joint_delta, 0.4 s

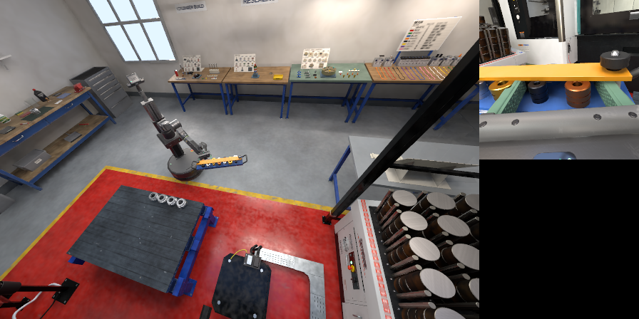R joints -7 73 40 -127 39 -47, 989 40 210, 92 -39 3, -39 -92 0, 97. Torso joints 416. Base. Camera 1958 -231 1317, -53 35 -77, 65 75 -11

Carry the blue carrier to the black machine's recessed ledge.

R501505483471524598505 T501 B452424500
